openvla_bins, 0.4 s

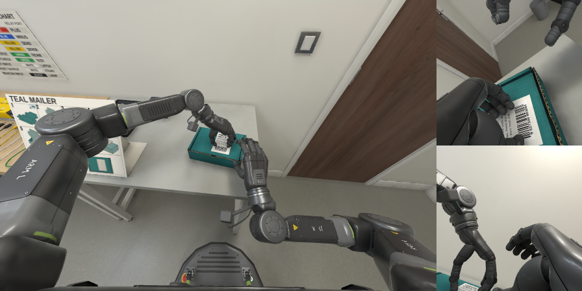R 64 25 482, -29 -39 88, 15 -92 -36, 60, tips 15 9 124, 21 84 125, 4 84 125, -13 85 122, -27 87 109. L 14 -6 614, 1 66 75, -100 -3 4, 40, tips 15 -20 124, 21 -74 125, 4 -74 125, -13 -75 122, -27 -77 110. Base. Camera 1383, 0 -67 -75

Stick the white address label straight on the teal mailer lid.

128 128 128 128 128 128 159 128 128 128 128 128 128 128 128 128 128 128 128 128 128 128 125 138 121 128 128 128 107 128 128 128 128 128 128 128 128 128 128 128 128 128 128 128 128 128 128
